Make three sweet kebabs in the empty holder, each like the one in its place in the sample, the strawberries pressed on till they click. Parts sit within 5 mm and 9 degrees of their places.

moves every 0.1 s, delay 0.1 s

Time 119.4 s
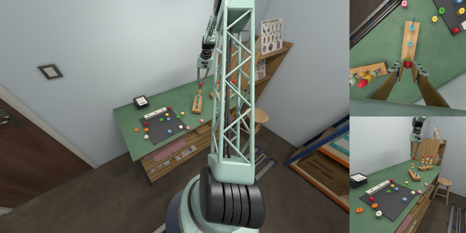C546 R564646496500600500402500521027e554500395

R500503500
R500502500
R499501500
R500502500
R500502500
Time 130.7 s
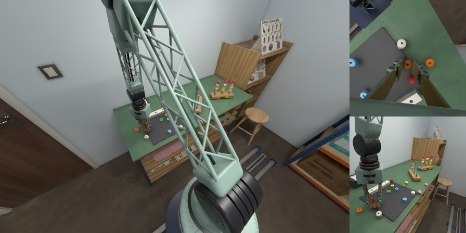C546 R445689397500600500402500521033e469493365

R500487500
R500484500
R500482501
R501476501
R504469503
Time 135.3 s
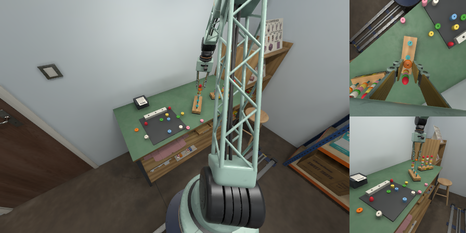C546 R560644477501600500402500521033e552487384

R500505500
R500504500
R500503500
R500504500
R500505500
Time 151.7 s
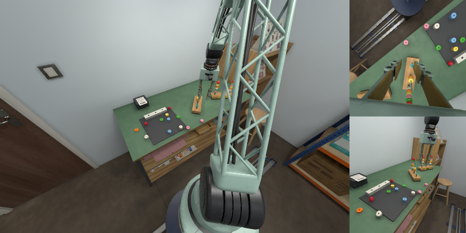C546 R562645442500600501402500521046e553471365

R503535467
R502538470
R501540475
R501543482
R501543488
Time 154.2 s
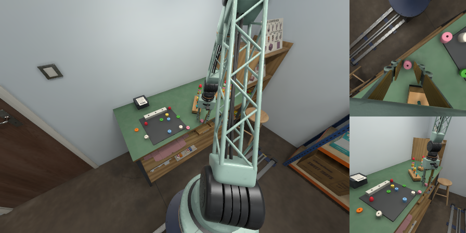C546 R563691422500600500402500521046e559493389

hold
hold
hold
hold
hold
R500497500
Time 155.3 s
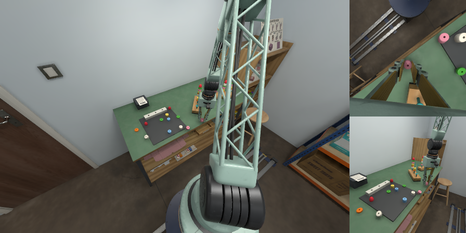C546 R563686422500600501402500521026e558490386

R500476500
R500468502
R500462506
R500459511
R499459517
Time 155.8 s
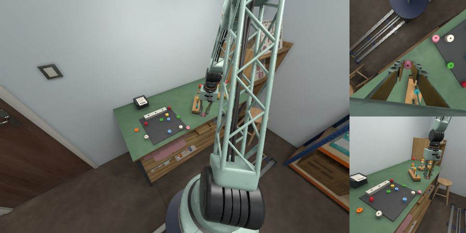C546 R563670424500600501402500521026e557480375

R498461522
R497464524
R498464526
R499466529
R499469532
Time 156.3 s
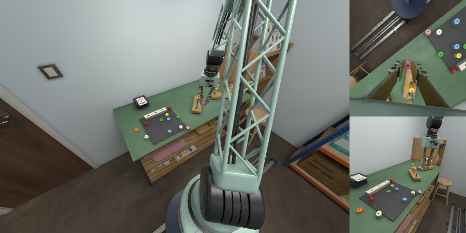C546 R562649436500600500402500522026e554471365

R498474537
R497480541
R497488544
R498494545
R498499544
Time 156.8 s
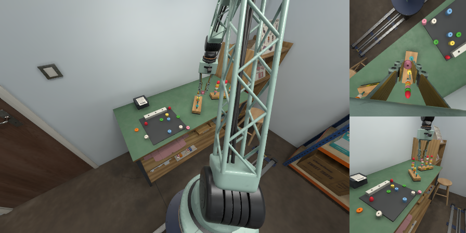C546 R561637457500600499402501521026e552474368

R497502541
R497507536
R498511529
R499514518
R499513508
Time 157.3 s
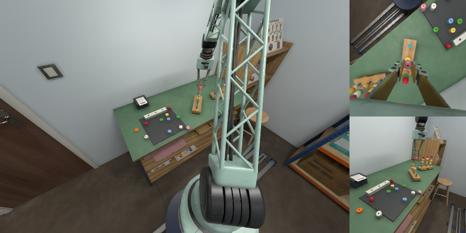C546 R560640475500600499402501521026e552484381

R500508503
R500503500
hold
hold
R500501501
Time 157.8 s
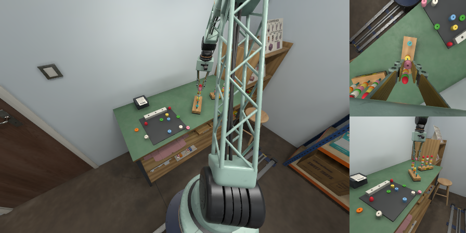C546 R560642476500600501402500521026e552486383

R500503501
R500505501
R500506501
R500505500
R500504500
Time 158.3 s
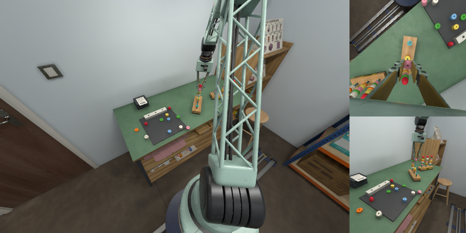C546 R560644477500600500402500521026e552487384

R500504500
R501503500
R501503500
R500503500
R500504500
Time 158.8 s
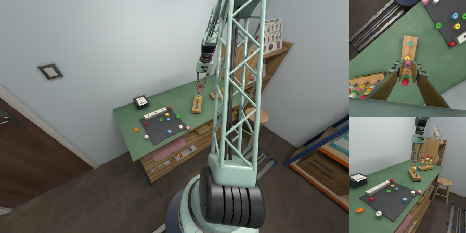C546 R560646477500600500402500521026e552488385

R500505500
R500506500
hold
hold
hold
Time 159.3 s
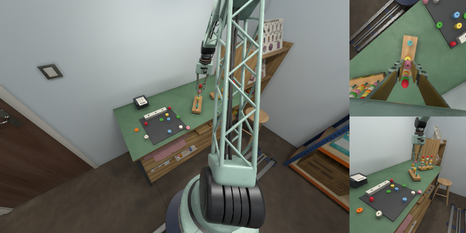C546 R560649477500600500402500521026e552489386

R500505500
R500512500
R500520500
R500523500
R500523500
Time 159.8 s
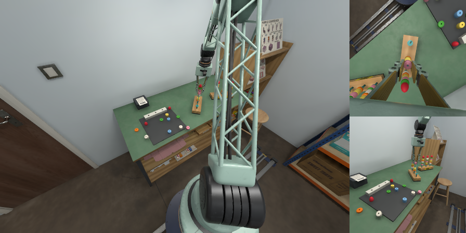C546 R560655477500600500402500521026e552492388

R500521500
R500516500
R500511500
hold
R500502500500500500520
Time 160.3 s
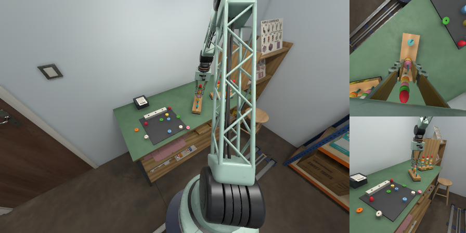C546 R560664477500600500402500521026e553497392

hold
hold
hold
hold
hold
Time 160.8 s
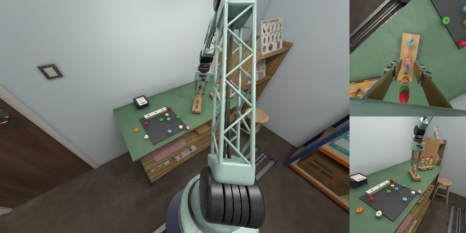C546 R560664477500600500402500521046e553497393

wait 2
R500497500
R500493500
R500487500
R500481499
R500472499
R499464500
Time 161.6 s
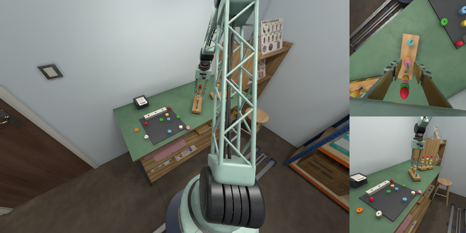C546 R560659477500600500402500521046e553494390

R498459499
R496456497
R486463488
R474476478
R467491472
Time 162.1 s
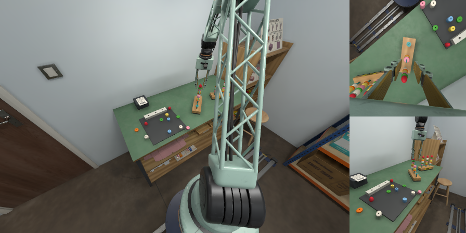C546 R557637474500600501402500521046e550483379

R465501469
R464511469
R464516470
R466522471
R469526472
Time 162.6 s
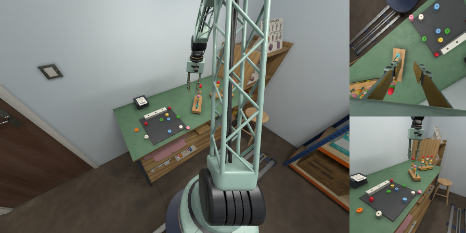C546 R539639458501600501402501521046e540475370

R471528473
R472529474
R471529475
R470529477
R473532477
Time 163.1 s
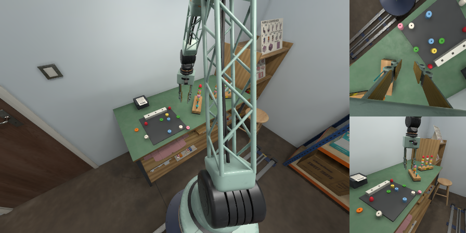C546 R522654444501600501402501521046e530476371

R477536479
R484540485
R490541491
R496537496
R499531498
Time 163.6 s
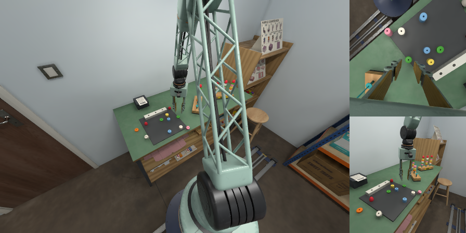C546 R512674434501600500402501521046e521485380

R500523499
R500517500
R500509500
hold
hold
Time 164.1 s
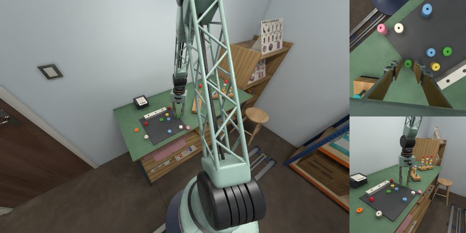C546 R511686434500600500402500521046e520493388

hold
R499503501
R499507502
R499508502
R500506501
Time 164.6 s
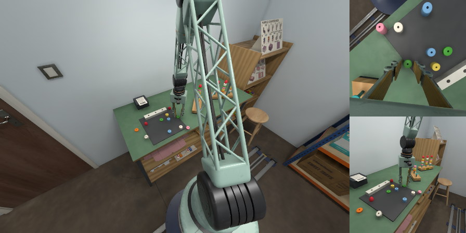C546 R511688434500600500402500521046e520494389

R500503500
R500502500
R500501500
R500501500500500500480
hold
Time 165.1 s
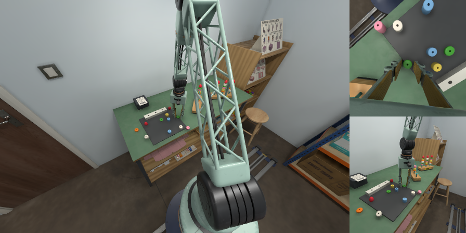C546 R511689434500600500402500521046e519496390

hold
hold
hold
hold
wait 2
R500497500
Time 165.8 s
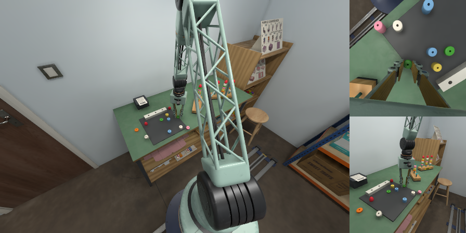C546 R511690434500600500402500521029e519496390

R500494500
R500491500
R500488501
R500484501
R501481500
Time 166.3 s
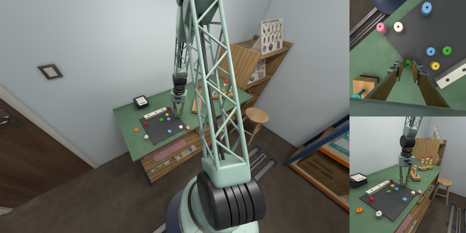C546 R511685435500600500402500521029e520493388

R502474500
R503467502
R508463507
R514463513
R522466518
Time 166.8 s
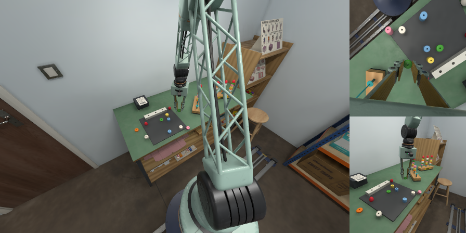C546 R514668437500600501402500521029e523483378

R527470523
R529473526
R530474526
R530475525
R530475525
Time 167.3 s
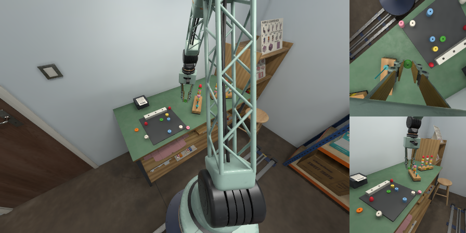C546 R528652449499600499402499521029e533478374

R530475525
R531477526
R532480528
R533484529
R533492528
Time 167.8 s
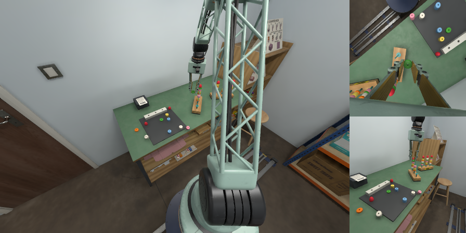C546 R544639463499600499402499521029e543478374

R532499527
R528505524
R522509519
R514513511
R507513505
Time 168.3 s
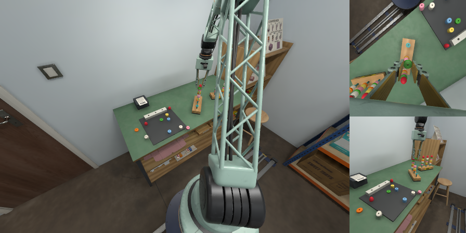C546 R559640476499600499402500521029e551485382

R502508501
R499503500
hold
hold
R500501500
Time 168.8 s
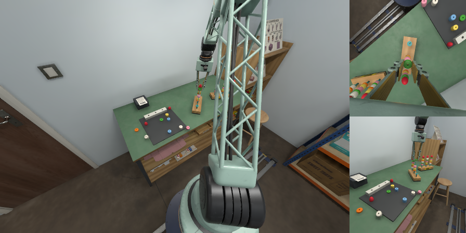C546 R560643476500600500402500521029e552487383

R501503501
R501505502
R500506502
R500505501
R500504501501500500500
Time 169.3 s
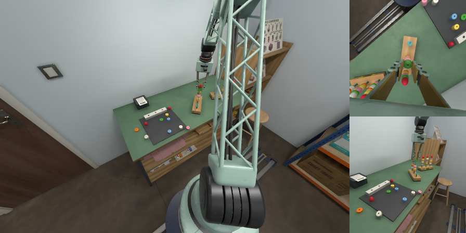C546 R560645477500600500402500521029e552488385

R500504500
R500504500
R500504501
R500504501
R500504500
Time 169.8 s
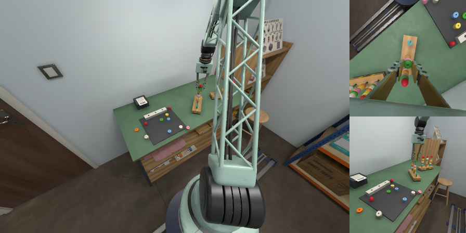C546 R560647477500600501402500521029e552489385

R500505500
R500505500
R500504500
hold
R500500500
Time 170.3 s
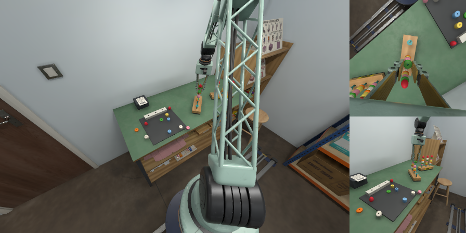C546 R560650477500600501402500521029e552490386

hold
R500501500
R500508500
R500516500
R500521500
R500518499
R500512499
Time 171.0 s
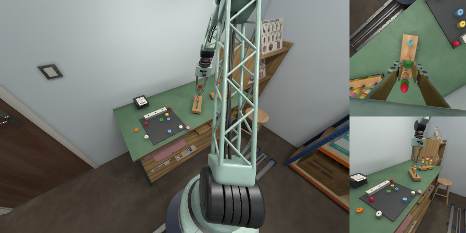C546 R560656477500600500402500521029e552493389

R500504500500500500517
hold
hold
hold
R500500500
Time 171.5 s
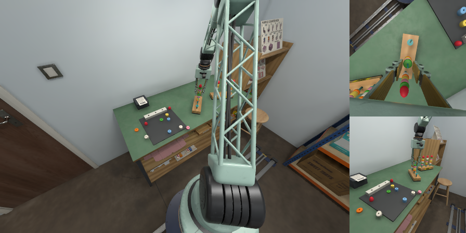C546 R560659477500600500402500521044e553494390

hold
hold
hold
R500496500
R500492500
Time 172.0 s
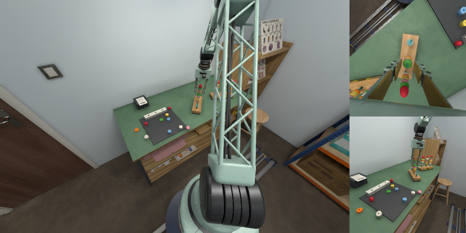C546 R560659477500600500402500521046e553494390

R499486500
R499482500
R499473500
R498465499
R495460493
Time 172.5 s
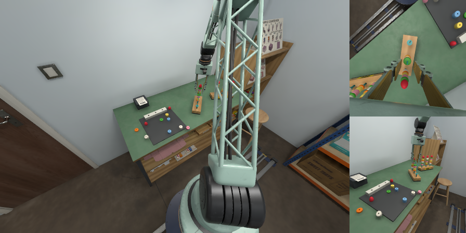C546 R559648477500600501402500521046e552490386

R490462485
R483476471
R477491461
R475502458499503500500
R475506458499507500500
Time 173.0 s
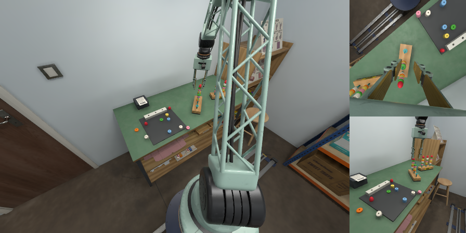C546 R551635463500600502402500522046e548477373

R476511459499511500500
R475516460498514501500
R476520461498515501500
R478521462498515501500
R478521461498514501500
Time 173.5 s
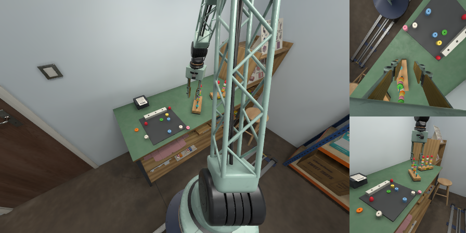C546 R538643441501600502410500544046e540469363

R477521461499514501500
R476521461499515501500
R477521461499515501500
R478521461498515501500
R478522461498514501500
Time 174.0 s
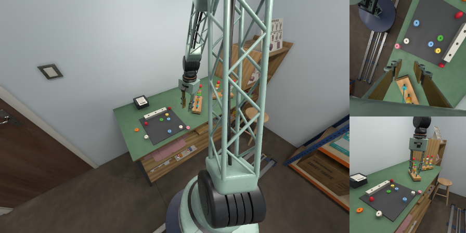C546 R526655420501600502426500568046e533468360

R480526464499514501500
R482530468499514501500
R487536477499509501500
R492540485499503501500
R496538493
